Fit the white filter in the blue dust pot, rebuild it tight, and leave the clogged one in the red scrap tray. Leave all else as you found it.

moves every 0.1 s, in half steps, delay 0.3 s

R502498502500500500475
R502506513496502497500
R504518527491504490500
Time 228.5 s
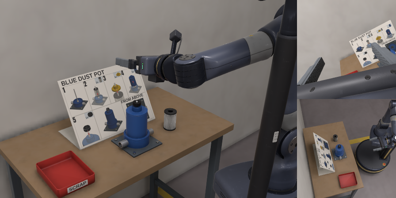C526 R490590497441519578581518556110e599557486

R502532547482506485500
R503544563475510481500
R504550570473512479500
R502550569471512479500
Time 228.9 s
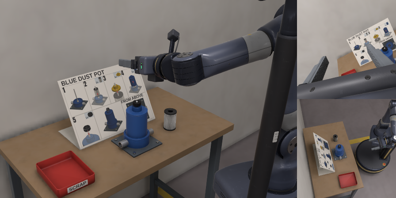C526 R490593501444525579583517554085e599557486

R502550569471512481500
R504550570471514481500
R504550570470514483500
R503550567470514485500
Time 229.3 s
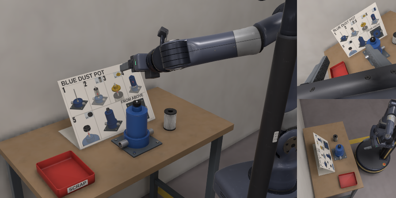C526 R490603516456549575589514543085e598557487

R505550568470514485500
R505548568468514486500
R503548567468514486500
R503548565469514489500
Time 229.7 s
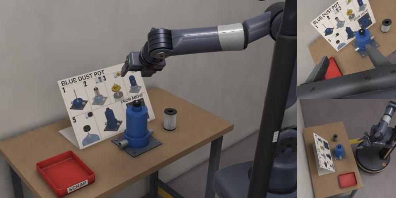C526 R491615531471570566595510531085e592558490

R503548565469516491500
R503546565469516491500
R501546565469516491500
R501546563469516493500
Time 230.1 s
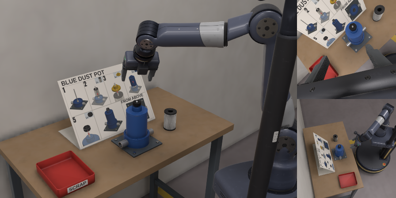C526 R491626545484586549598507518085e582560495

R501546563468516495500
R501544563470516497500
R501544565470516497500
R499544563470516497500
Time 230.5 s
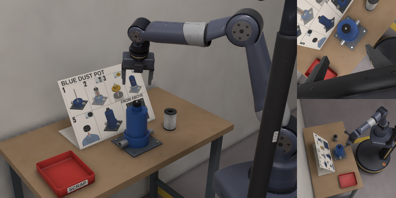C526 R491636559495596528600504505085e571566506

R499536551474514498500
R502524537482510499500
R503512521492532501500
R501504506498568500500
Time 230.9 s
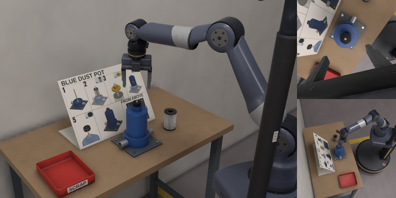C526 R490646573500600506600501492085e561576521

R502500498500592500500
R502498498502598500500
R502496498502598500500
R502498498500598500500
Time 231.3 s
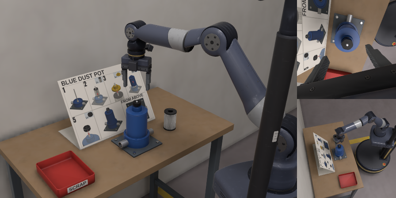C526 R490649577500600500590500457085e557581527

R502498498500598500500
R502498498500598500500
R502498498500598500500
R502498500500600500500
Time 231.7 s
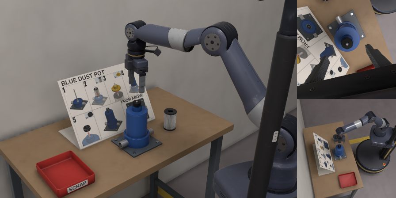C526 R490648577500600500537500407085e558581527

R502498500500600500500
R502498498500598500500
R504498499500598500500
R504498499502598500500
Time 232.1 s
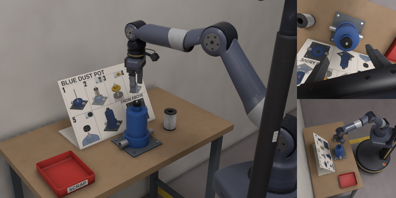C526 R490648577500600500464500407085e558581527

R502498498502574500500
R502498498500534500500
hold
hold
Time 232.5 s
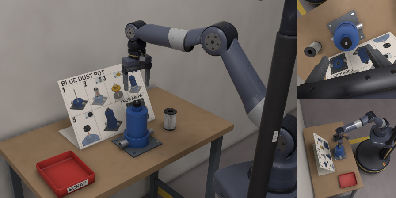C526 R490648577500600500412500453085e558581527

R502498498
hold
hold
R505496497
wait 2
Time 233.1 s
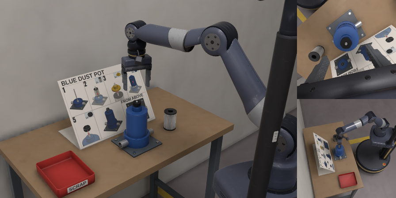C526 R490648577500600500408500460085e558581527

hold
R502514498500488500471
R504530499500476500500
R504544501500468500500
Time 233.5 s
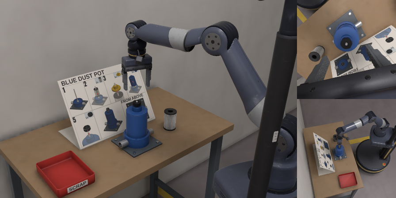C526 R490648577500600500408500460085e558581527

R504548501500466500500
R504552499500474500500
R504552499500484500500
R502544498
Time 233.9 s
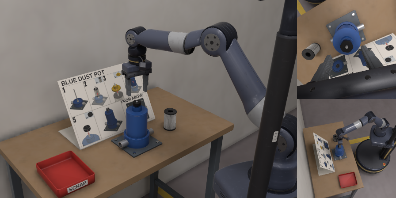C526 R491656577500600500417500444062e557582527

R502532498
R502514498
hold
hold
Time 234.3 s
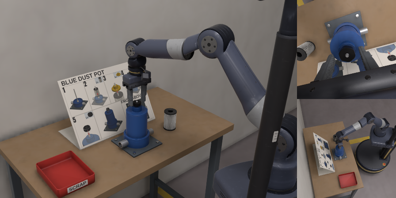C526 R491666577500600500423500436056e556584528

R502496498500500502460
R502498498500500502460
R502498500500500500460
R502498500500500500460
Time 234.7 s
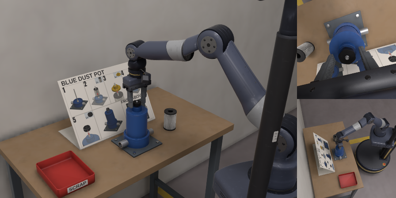C526 R491668577500600500423500436056e555584529

R504498501502500500464
hold
hold
hold
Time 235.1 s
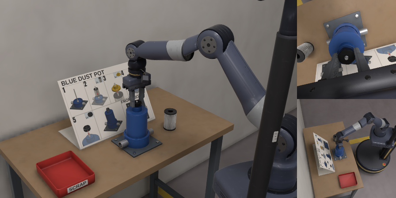C526 R490668577500600500423500436035e555584529

R504498501500456500500
R504498501500414500500
R504498501500398500500
R504498501500396500500
R504498503500396500500
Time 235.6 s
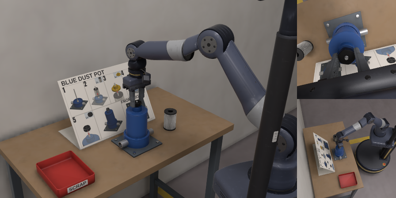C526 R490668577500600500432500427035e555584529

R504498503500396500500
R504498503500396500500
R504498503498396500500
R504498503498396500500
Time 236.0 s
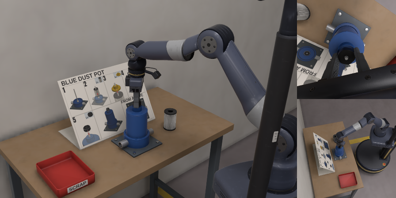C526 R490668577500600500502500400035e555584528

R504498503500396500500
R504498503500396500500
R504498503500396500500
R504498503500398500500
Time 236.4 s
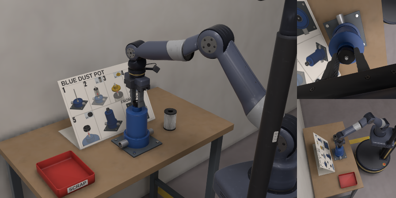C526 R490667577500600500571500430035e555584528

R504498503500396500500
R504498503498396500500
R504498503498404500500
R504498503500438500500
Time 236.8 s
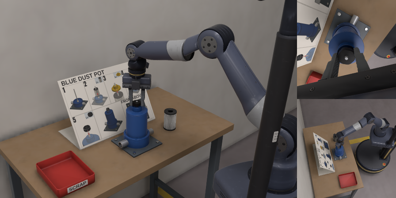C526 R491667577500600500600500499035e555584528

hold
hold
hold
R502498500
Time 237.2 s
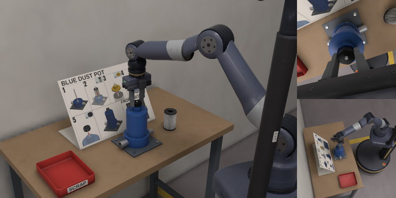C526 R491667577500600500581500559035e555584529

hold
hold
hold
R502498498
hold
hold
hold
R502498498500500500510
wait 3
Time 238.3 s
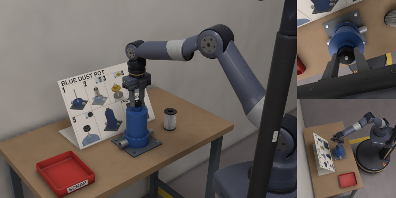C526 R491667577500600500580500560035e555584528

R502498500500510500500
R504498503502550500500
R504498503502588500500
R504498501500604500500
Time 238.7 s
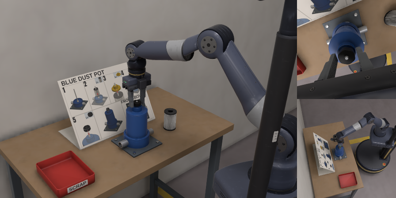C526 R491667577500600500580500560045e555584528

R502498498500608500500
R502498498500608500500
R502498498502608500500
R502498500502608500500
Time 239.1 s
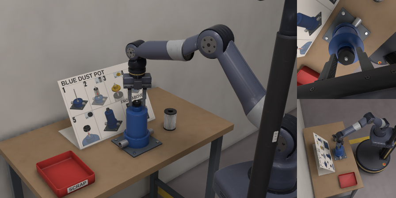C526 R491667577500600500600500500045e555584529

R502498498500608500500
R502498498500608500500
R502498498500610500500
R502498498500608500500
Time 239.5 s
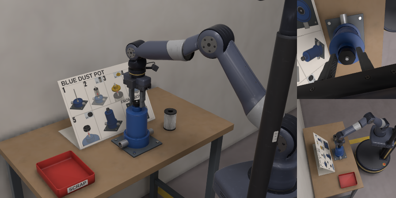C526 R491667577500600500568500427045e555584528

R502498498500608500500
R502498498500608500500
R502498498500608500500
R502498500500608500500
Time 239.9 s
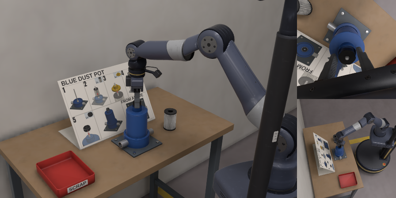C526 R491667577500600500493500400045e556584529

R502498500500610500500
R502498498500608500500
R502498498502606500500
R502498498502608498500
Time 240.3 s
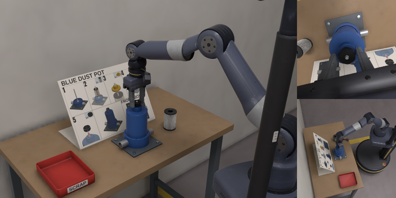C526 R491667577500600500422500437045e555584529

R502498498500608500500
R502498498500608500500
R504498501500610500500
R502498498500608500500
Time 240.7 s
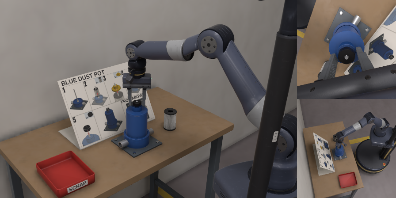C526 R491667577500600500401500513045e555584528

R502498498502608500500
R502498498502610500500
R502498498500608500500
R502498500500608500500
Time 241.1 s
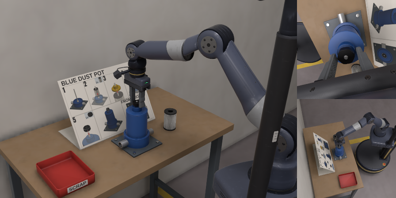C526 R491667577500600500442500581045e555584529

R502498500502598500500
R502498498502558500500
R502498498500518500500
hold
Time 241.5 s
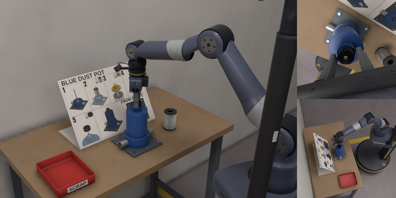C526 R491667577500600500519500598045e555584529

R502498498500500500460
R502498498500500500460
R502498498500500500460
hold
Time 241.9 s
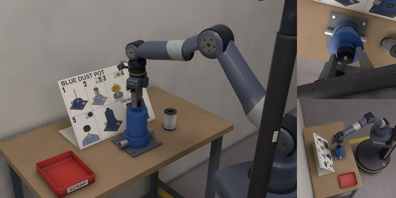C526 R491667577500600500535500594045e555584529

R504498501500488500500
R504498501500450500500
R504498501500412500500
R504498501500394502500
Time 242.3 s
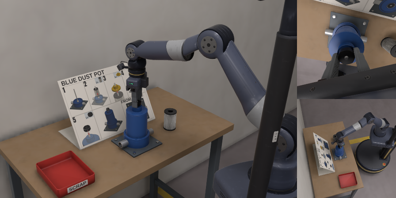C526 R491667577500600500534500594035e555584529

R504498501500390502500
R504498501500390500500
R504498501500392500500
R504498501498390500500
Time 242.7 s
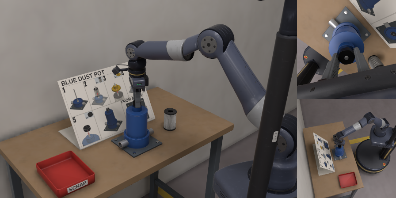C526 R491667577500600500471500596035e555584528

R504498501498390500500
R504498501498390500500
R504498501500390500500
R504498501500390500500
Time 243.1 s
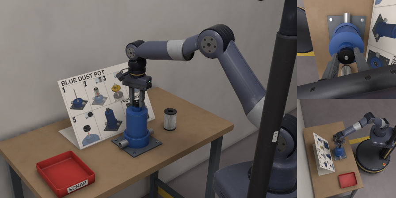C526 R491667577500600500410500544035e556584528

R504498501500392500500
R504498501500392500500
R504498501500390500500
R504498501500390500500
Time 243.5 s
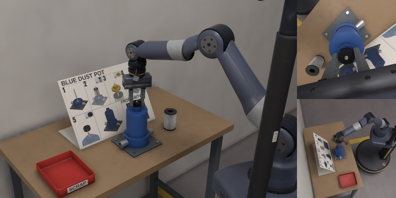C526 R491667577500600500406500465035e556584528

R504498501498390500500
R504498501498390500500
R504498501500390500500
R504498501500388500500
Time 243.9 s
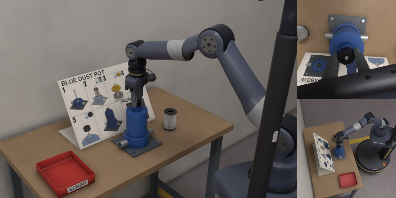C526 R491667577500600500461500408035e556584528

R504498501498390500500
R504498501498390500500
R504498501498390500500
R504498501498390500500
